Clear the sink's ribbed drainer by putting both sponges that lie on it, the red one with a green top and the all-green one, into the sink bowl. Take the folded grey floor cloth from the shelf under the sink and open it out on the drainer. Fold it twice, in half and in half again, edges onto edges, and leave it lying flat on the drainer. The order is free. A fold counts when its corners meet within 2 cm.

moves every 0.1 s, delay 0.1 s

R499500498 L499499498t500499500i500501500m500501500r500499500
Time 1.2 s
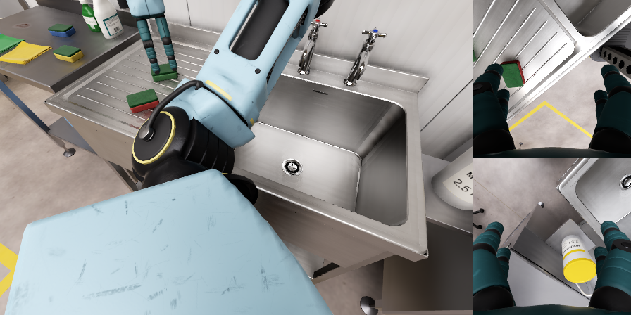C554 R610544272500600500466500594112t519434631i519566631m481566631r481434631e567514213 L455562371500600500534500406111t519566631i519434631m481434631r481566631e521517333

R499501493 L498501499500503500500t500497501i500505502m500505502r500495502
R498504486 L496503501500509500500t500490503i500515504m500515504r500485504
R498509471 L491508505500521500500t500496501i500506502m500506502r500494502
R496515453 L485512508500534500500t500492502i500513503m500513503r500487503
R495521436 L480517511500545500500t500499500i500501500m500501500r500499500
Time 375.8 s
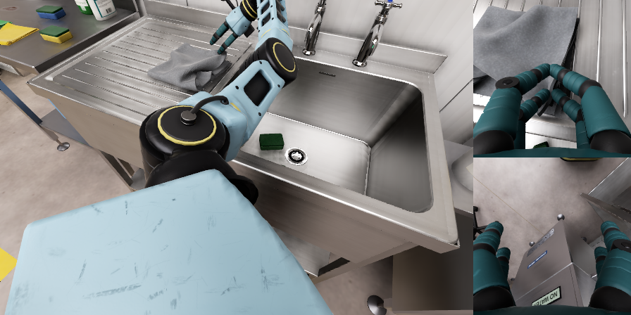C553 R607566207500600500465500594112t519434631i519566631m481566631r481434631e571516140 L485585431432573511530514594000t518502632i519492632m481491632r481506633e515559350

hold
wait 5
L500501500498500500500
L500504501495499501500
L501508501492498502500
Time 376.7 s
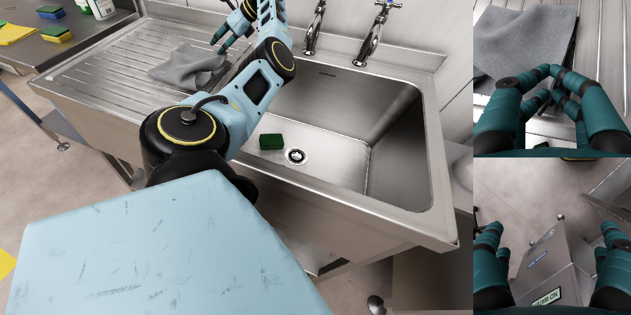C553 R607567207500600500465500594112t519434631i519566631m481566631r481434631e571516140 L485586432432573510530514594000t518502632i519492632m481491632r481506632e514558351

L500508499493498502500
hold
hold
hold
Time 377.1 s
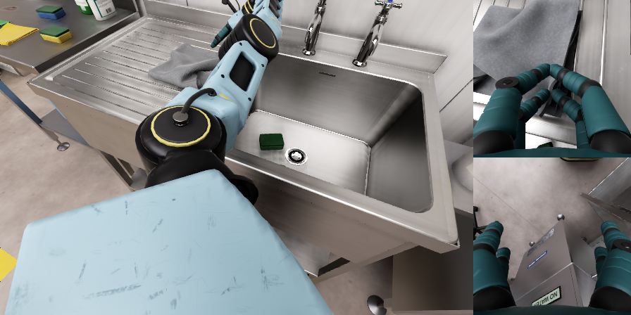C553 R607566207500600500465500594112t519434631i519566631m481566631r481434631e571516140 L485588432430572504528522594000t518502632i519492632m481490632r481506632e504550355

hold
L499499498
hold
hold
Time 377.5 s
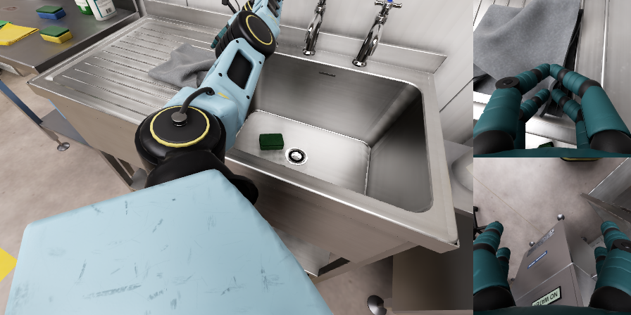C553 R607566207500600500465500594112t519434631i519566631m481566631r481434631e571516140 L485588432430572504528522594000t518502632i519492632m481490632r481506632e504550355

hold
hold
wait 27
L500500500502501498500e516514493
L500503499505502496500e531530487
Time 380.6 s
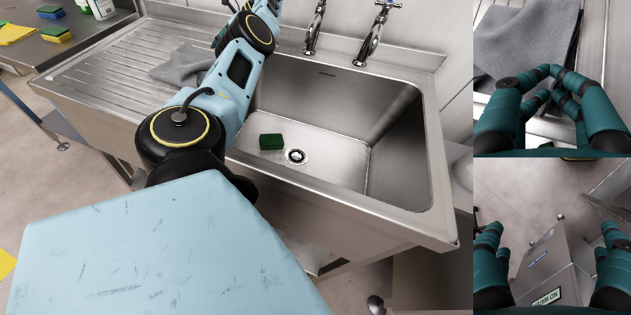C553 R607566207500600500465500594112t519434631i519566631m481566631r481434631e571516140 L485588432431572504528521594000t518502632i519492632m481490632r481506632e505551355

L501505499508503495500
L500505498509503495500
L500504498
L499502498504501498500
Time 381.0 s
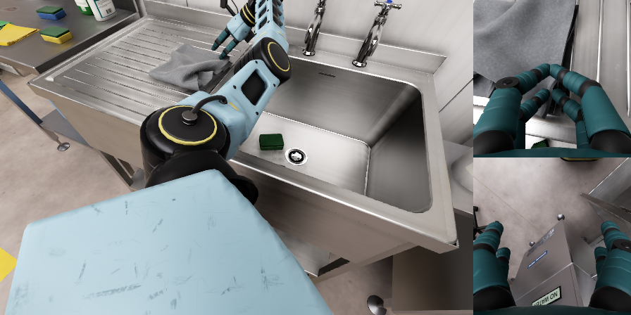C553 R608567207500600500465500594112t519434631i519566631m481566631r481434631e571516140 L486590432435575512532512594000t518502632i519492632m481491632r481506632e515561350

hold
hold
hold
hold
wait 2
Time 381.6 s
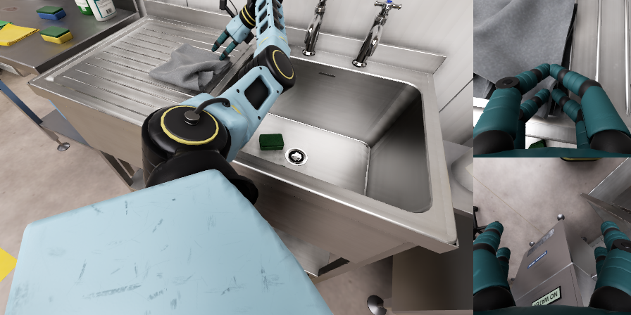C553 R607567207500600500465500594112t519434631i519566631m481566631r481434631e571516140 L486591432436575513532511594000t518503632i519492632m481491632r481506632e516563350

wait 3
Lt500489494i500519490m500519490r500481490
Lt500502497i500505495m500506495r500495495
Lt500513499i500492498m500494498r500509498
Lt500515500i500488499m500491499r500513499
Lm500490500r500513500
Lt500506500r500508500
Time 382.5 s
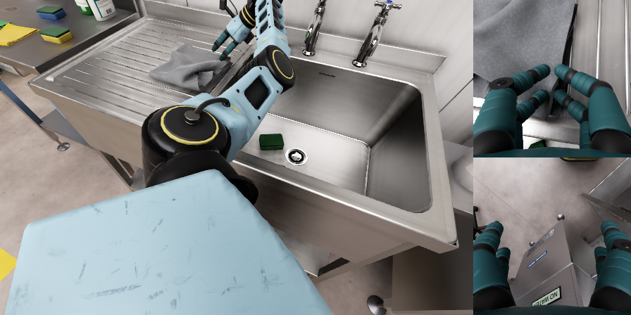C553 R607567207500600500465500594112t519434631i519566631m481566631r481434631e571516140 L486591432436575513532511594014t518516631i519485631m481485631r481515631e515563350

Lm500498500r500503500
hold
L499496498r500499500
L499493498
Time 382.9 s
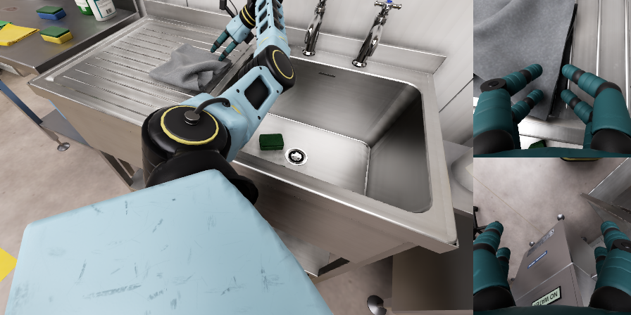C553 R607567207500600500465500594112t519434631i519566631m481566631r481434631e571516140 L486591432436575513532511594022t518519631i519481631m481481631r481520631e515562350

L498487498
L497480497t500503500i500497500m500497500r500503500
L491471495502501501500
L483464492505503504500
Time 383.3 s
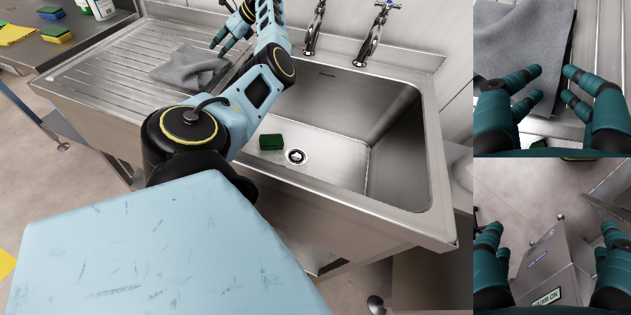C553 R607567207500600500465500594112t519434631i519566631m481566631r481434631e571516140 L485586432436575514532510594026t518521631i519479631m481479631r481521631e516561349

L475459490509505507500t500507500i500493500m500493500r500507500
L470458487511506509500
L471463488511505508500
L476471490509504507500
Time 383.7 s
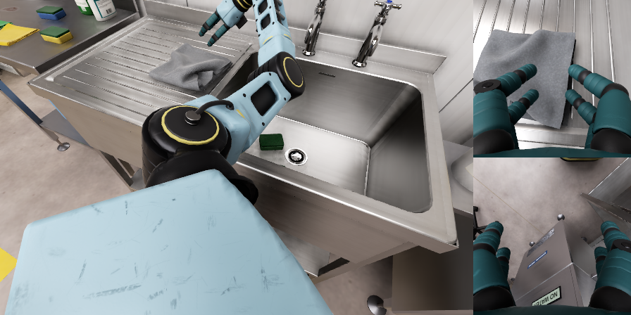C553 R607567207500600500465500594112t519434631i519566631m481566631r481434631e571516140 L477573429432569525537503593038t518528631i519473631m481473631r481527631e521566345

L484481493
hold
hold
hold
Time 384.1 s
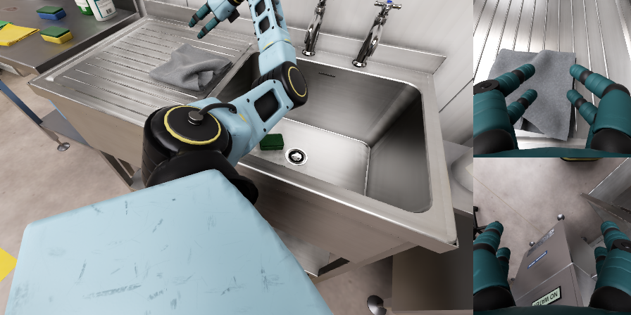C553 R605567204500600500466500594112t519434631i519566631m481566631r481434631e568517137 L473569426430565530540500592040t518528631i519472631m481472631r481528631e521568342

hold
L500499498502497498500t500501500i500499500m500499500r500501500
L500499497505493495500t500504500i500496500m500496500r500504500
L502499496510485490500
L503499495514478485500t500505500i500494500m500494500r500506500
